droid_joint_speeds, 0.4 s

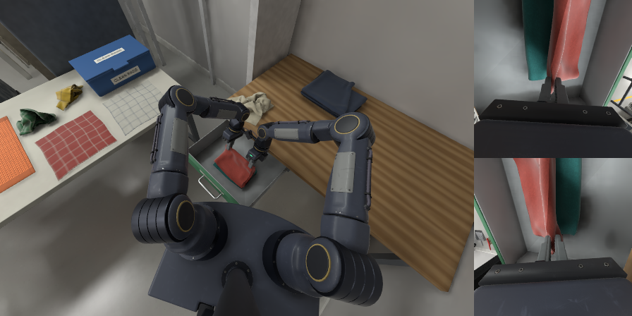R joints 0 83 27 77 -44 51 -11, 431 47 773, -30 18 -94, 81 -47 -35, 7. L joints 15 80 26 67 -61 72 -83, 509 186 764, -30 17 -94, -81 47 35, 7. Torso joints 589. Base. Head 15 62. Camera 37 17 1584, 45 12 -88, 26 -97 0

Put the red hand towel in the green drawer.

[-0.21, 0.01, -0.27, 0.04, -0.28, -0.28, 0.32, 0.96, 0.10, 0.01, 0.00, 0.13, -0.18, -0.49, 0.10, 0.96, 0.001, 0.000, 0.000, 0.000, 0.00, 0.00]
